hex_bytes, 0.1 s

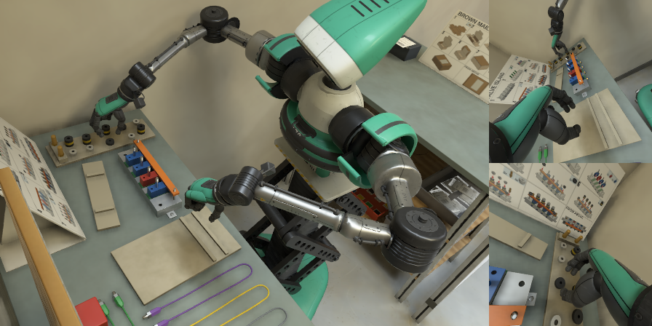R -286 886 1011, 0 100 0, -96 0 -28, 34, tips 15 22 124, 24 71 126, 6 71 125, -10 40 67, -22 39 60. L 33 789 649, -2 100 0, 72 1 -69, 34, tips 15 -23 124, 23 -71 125, 6 -71 125, -10 -40 66, -21 -39 60. Base. Camera 1801, 11 68 72, 99 -16 0

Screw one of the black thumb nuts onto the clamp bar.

800804846800800800A59800800800800800800800800800800800800800800800800800800800800800A6A800800800800800800800800800800800800800800800800800800
